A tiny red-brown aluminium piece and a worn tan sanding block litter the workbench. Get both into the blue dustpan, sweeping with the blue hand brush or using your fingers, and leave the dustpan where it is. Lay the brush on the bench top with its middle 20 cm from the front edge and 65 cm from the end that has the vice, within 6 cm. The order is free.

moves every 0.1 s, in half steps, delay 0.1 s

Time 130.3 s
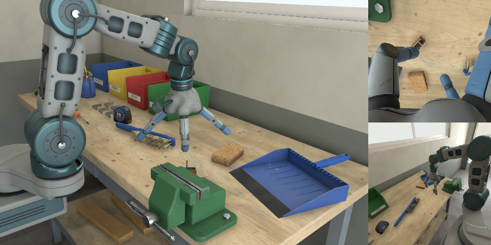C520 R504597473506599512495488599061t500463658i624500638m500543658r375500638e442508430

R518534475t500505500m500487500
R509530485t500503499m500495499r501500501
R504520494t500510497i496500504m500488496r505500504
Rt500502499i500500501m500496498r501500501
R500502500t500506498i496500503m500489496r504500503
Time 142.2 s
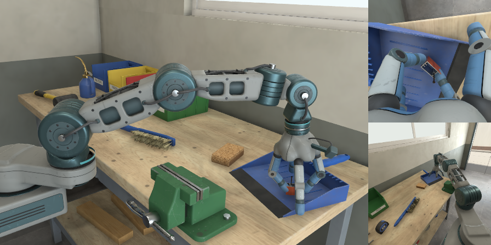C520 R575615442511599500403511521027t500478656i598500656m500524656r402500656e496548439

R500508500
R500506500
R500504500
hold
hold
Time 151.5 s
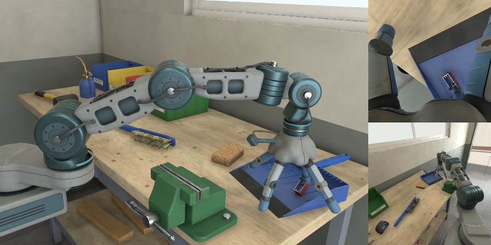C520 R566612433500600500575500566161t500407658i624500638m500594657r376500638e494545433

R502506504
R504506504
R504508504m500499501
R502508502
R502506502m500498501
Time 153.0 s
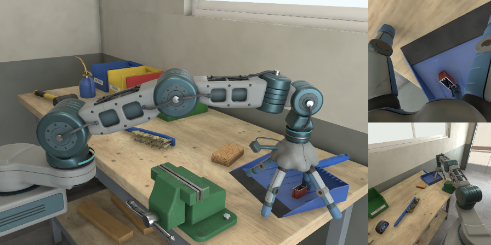C520 R568617435500600500575500566161t500407658i624500638m500593658r376500638e496550435

hold
hold
R500488502
R498474504
R495456508
R491446515500502500500
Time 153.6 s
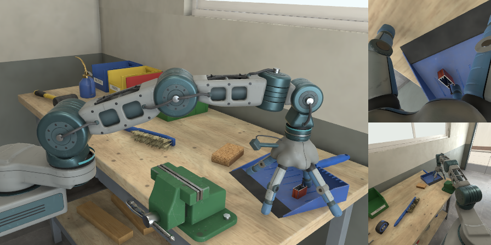C520 R568613436500600500575500566161t500407658i624500638m500593658r376500638e496548436

R488446525500506498500
R485452535502510498500
R479462546502512498500
R478472548502512498500
R478484550500510498500
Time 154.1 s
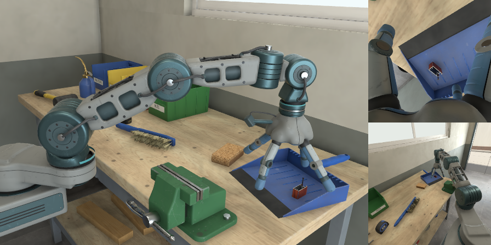C520 R564601444502600500580498560161t500407658i624500638m500593658r376500638e490538439

R481492542500508498500
R488498525
hold
hold
R500500500
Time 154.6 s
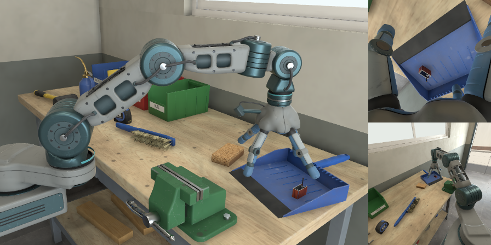C520 R561600451503600500583497556161t500407658i624500638m500593658r376500638e488534442

hold
Ri499500501r501500501
Ri492500507r508500507
Ri481500514r519500514
Ri475500516r525500516
Ri477500513r524500513
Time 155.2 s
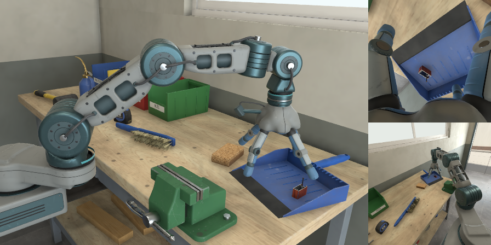C520 R561600451503600500583497556161t500407658i613500647m500593658r387500647e488534442

Ri485500507r515500507
hold
hold
hold
R491498517500506500500t500502501i496500502m500497502r504500502
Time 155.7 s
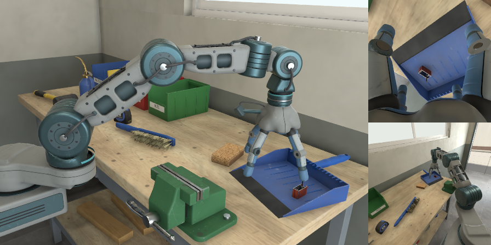C520 R561600451503600500583497556161t500407658i594500657m500593658r406500657e488534442

R481496536502510500500t500506502i491500504m500491503r510500504
R470494558502514500500t500505500i495500500m500495500r505500500
R465494569502516500500t500509499i492500499m500492499r509500499e474480526
R462494575500518500500t500508498i493500498m500493498r507500498
R462496575500518502500t500509499i491500499m500492499r509500499
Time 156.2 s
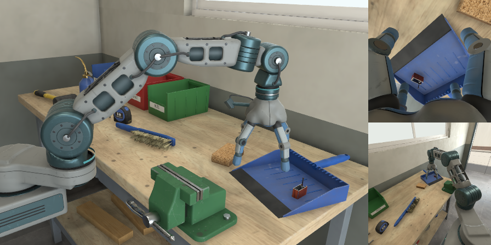C520 R554599466504600501589496545148t500417658i584500658m500584658r417500658e482529448

R462496575502518502500t500510499i490500499m500490499r510500499
R464500575502518502500t500502500i498500500m500498500r503500500
R464504577502518502500t500506501i492500501m500492501r509500501
R466508579502518502500t500505500i496500500m500496500r505500500
R468514577502518500500t500505500i491500500m500491500r504500500
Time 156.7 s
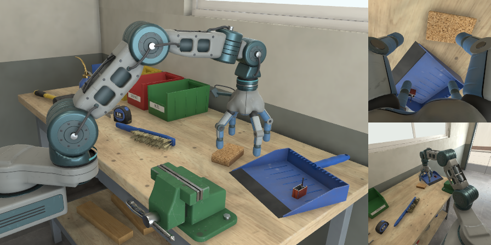C520 R545599486503600502596497529128t500427658i573500658m500574658r428500658e477525457

R469520571502516500500t500503499i498500499m500498499r503500499e490500527
R472526556502512500500t500503499i497500499m500497499r503500499
R479532542502508502500t500502500i499500500m500499500r502500500
R486532529t500507500i491500500m500491500r508500500
R493526519500500500500t500501500i498500500m500498500r501500500
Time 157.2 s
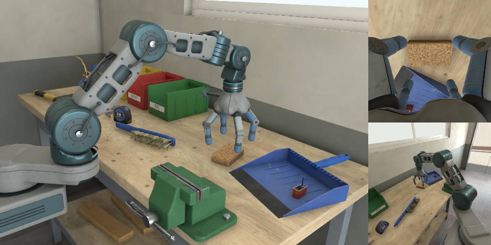C520 R538606500502600502598497519117t500432657i568500658m500568658r432500658e476526463

R498514506
hold
Ri502500500
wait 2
R500502498
R502506498
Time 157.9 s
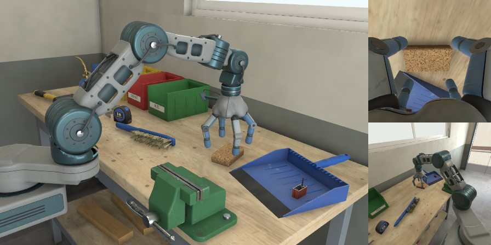C520 R538608501503600502598497519115t500433657i567500658m500567658r433500657e476526464

R502510500
R502512500
R500512500
R500512498
R500512498
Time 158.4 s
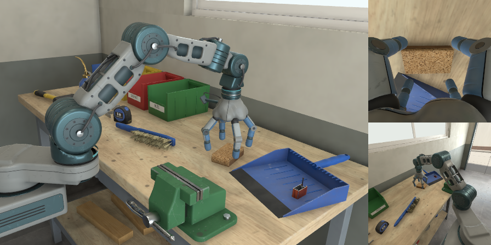C520 R538611501503600502598497519116t500433657i567500658m500567658r433500657e476527464

R500512500
R500510500
R500510500
R500512498
R500512498
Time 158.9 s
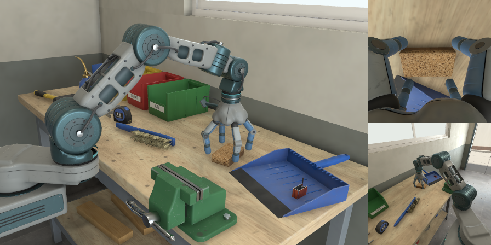C520 R538614500503600502598497519116t500433657i567500658m500567658r433500657e477528464

R500512500
R500510500
R500510500
R500510500
R500508500
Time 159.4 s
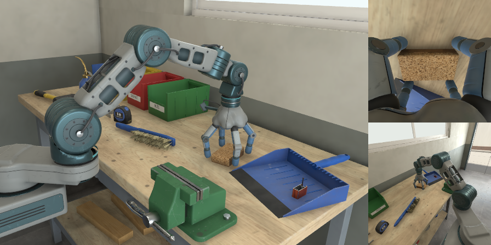C520 R539617500503600502598497519116t500433657i567500658m500567658r433500657e478529465

hold
hold
Rt500504500i498500500m500498500r503500500
Rt500506500i495500500m500495500r505500500
Rt500506500r505500500
Rt500506500i495500500m500495500r505500500
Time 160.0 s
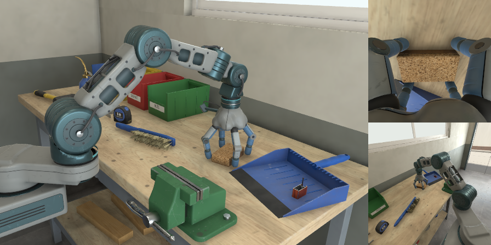C520 R539618500503600502598497519107t500438657i564500658m500564658r436500657e478529465

Rt500506500i495500500m500495500r505500500
Rt500506500i495500500m500495500r505500500
Rt500505500i495500500m500495500r505500500
Rt500505500i495500500m500495500r505500500
Rt500505500i495500500m500495500r505500500
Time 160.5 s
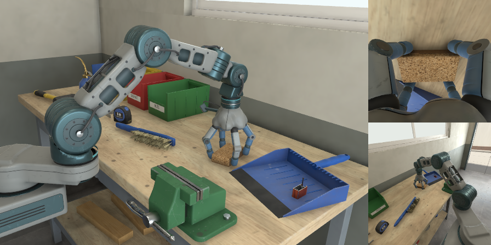C520 R539618500503600502598497519093t500445657i558500658m500557658r443500657e478529465

Rt500500501i495500500m500495500r501500500
Rt500499500i495500500m500500499r499500500
Rt500503500m500496500r505500500
Rt500510499i489500499m500489499r513500499
Rt500514498i482500497m500480497r521500497
Rt500514497i481500496m500480496r521500496
hold
R500498500m500481497
R500490500t500512498
R500480500
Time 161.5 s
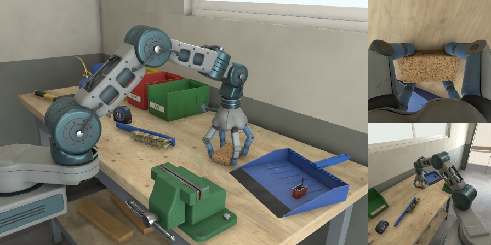C520 R539617500503600502598497519087t500448657i553500657m500554657r445500657e478528465

R500470500
R502462498
R506452494
R509446489500502500500
R515444485500510500500
